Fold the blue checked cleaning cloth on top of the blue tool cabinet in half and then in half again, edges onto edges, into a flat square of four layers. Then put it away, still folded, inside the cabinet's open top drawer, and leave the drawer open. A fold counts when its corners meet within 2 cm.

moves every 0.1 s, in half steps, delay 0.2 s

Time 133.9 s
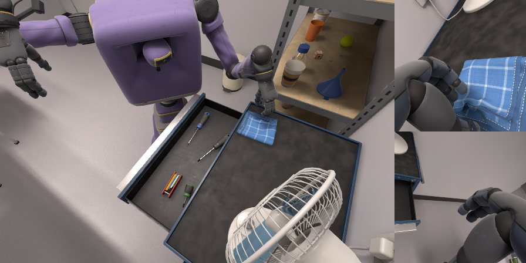C556 R395574344500600500523500403083t517489604i526592607m507592607e327567387 L558648378500600500459499591038t517487605i526433606m507433606e539656450

L507506472504530498500t500498499i500502499m500501499
L508508471506534499500t501489497i500508497m500504499
L509508469507534498500t500499500i500501500m500501500
L508510471507534498500t501490497i500509497m500505499
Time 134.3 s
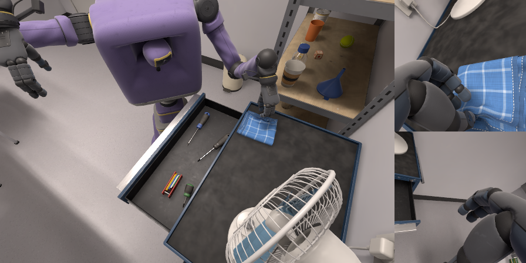C556 R395574344500600500523500403083t517489604i526592607m507592607e327567387 L559650373501600503475497597012t517474605i526446606m507446606e542654448

L507510472504532498500t499502501i500501501m500501501
L506510479503524500500t500495499i500505499m500501500
L504510488503518500500t499504502i500498501m500498501
L502516494t500496499i500504499m500501500
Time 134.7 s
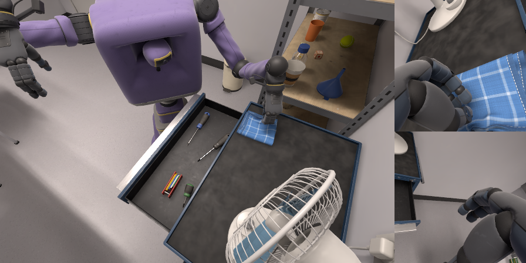C556 R395574344500600500523500403083t517489604i526592607m507592607e327567387 L561653365504600508503492600002t517468604i526450605m507450605e547648442

L500520497t500504501i500498501m500498501
L500524500t500503501
L499524502
L499524502
